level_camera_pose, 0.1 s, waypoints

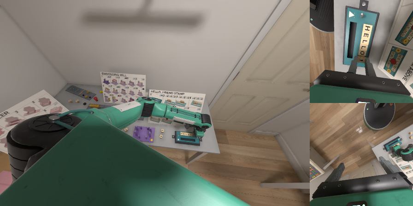R 527 329 36, 0 100 0, -88 0 48, 110. L 299 768 302, 1 100 1, 12 -1 99, 23. Base. Head 29 52. Camera 822, 0 78 62, 100 0 0
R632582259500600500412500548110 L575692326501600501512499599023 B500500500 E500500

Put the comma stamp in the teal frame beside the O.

L575693326500600500514500599000 E498500
